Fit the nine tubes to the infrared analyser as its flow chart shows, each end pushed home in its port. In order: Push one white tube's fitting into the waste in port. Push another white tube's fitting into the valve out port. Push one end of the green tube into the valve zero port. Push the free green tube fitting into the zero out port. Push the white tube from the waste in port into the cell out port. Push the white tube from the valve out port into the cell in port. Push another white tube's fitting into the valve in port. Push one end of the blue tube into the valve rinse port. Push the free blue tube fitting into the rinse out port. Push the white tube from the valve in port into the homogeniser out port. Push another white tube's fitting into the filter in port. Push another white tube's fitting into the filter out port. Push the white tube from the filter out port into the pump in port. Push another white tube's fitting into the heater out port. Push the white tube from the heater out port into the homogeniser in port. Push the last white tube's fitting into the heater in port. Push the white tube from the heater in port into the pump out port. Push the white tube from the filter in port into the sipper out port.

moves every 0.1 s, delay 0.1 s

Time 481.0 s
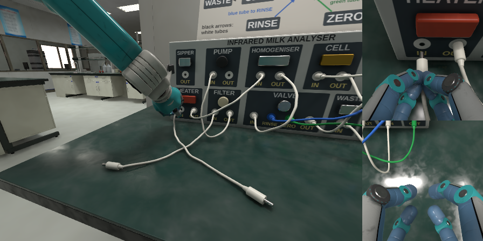C519 R618491285519582554549540423022t500482623i518500623m500518623r482500623e639451190 L497532373526557578579441516001t500505623i506500624m500491624r491500624e432452320 E519519

Lt500486491i478500485m500521486r521500486
Lt500485490i477500484m500522485r522500485
Lt500484490i476500483m500524484r523500484
Lt500484489i475500481m500525483r524500483
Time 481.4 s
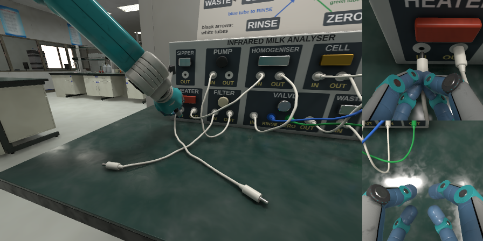C519 R618491285519582554549540423022t500482623i518500623m500518623r482500623e639451190 L497533374526557578579441516000t500505623i506500624m500491624r491500624e432452320 E519519

L500498501499501501500t500483489i474500480m500526482r525500482
L500497502498502501500t500483488i473500479m500526481r526500481
L499496502497502501500t500482487i472500478m500527480r527500480
L499497502497502501500t500481487i471500477m500528479r528500479e494500500
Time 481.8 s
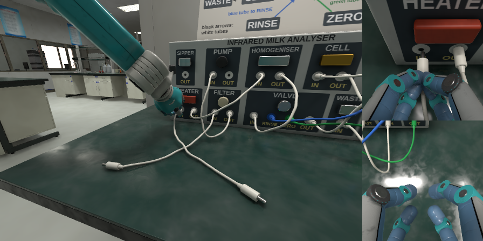C519 R618491285519582554549540423022t500482623i518500623m500518623r482500623e639451190 L497532375527559576580443516000t500504623i506500624m500491624r491500623e431451319 E519519

L500498502t500481486i470500475m500529477r529500477
Lt500480485i469500474m500530476r530500476e495505501
L500498501i468500473m500531475r531500475
L500498501t500479484i467500472m500532474r532500474
